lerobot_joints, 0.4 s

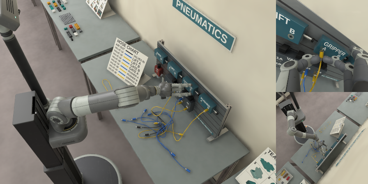R joints 23 64 45 109 22 -69 37, 809 162 275, 96 15 -23, 25 -83 50, 6, tips 0 -17 159, 30 95 176, 0 12 160, -30 94 176. Torso joints 954. Base. Camera 299 -835 1515, 14 63 -76, 97 -24 -2
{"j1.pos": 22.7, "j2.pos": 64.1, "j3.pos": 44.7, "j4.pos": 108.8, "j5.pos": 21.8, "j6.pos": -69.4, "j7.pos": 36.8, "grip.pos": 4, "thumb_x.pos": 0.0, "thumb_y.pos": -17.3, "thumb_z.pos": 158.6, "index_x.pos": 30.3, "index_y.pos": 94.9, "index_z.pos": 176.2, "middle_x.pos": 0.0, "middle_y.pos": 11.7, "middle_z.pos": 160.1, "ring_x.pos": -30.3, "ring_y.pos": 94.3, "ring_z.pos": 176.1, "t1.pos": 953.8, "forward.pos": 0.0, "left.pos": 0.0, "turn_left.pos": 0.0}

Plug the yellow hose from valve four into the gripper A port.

{"j1.pos": 21.9, "j2.pos": 64.9, "j3.pos": 44.6, "j4.pos": 106.3, "j5.pos": 20.9, "j6.pos": -68.3, "j7.pos": 36.6, "grip.pos": 0, "thumb_x.pos": 0.0, "thumb_y.pos": 4.1, "thumb_z.pos": 143.1, "index_x.pos": 30.3, "index_y.pos": 94.4, "index_z.pos": 176.2, "middle_x.pos": 0.0, "middle_y.pos": -20.4, "middle_z.pos": 135.5, "ring_x.pos": -30.3, "ring_y.pos": 93.8, "ring_z.pos": 176.8, "t1.pos": 953.9, "forward.pos": 0.1, "left.pos": 0.0, "turn_left.pos": 0.0}
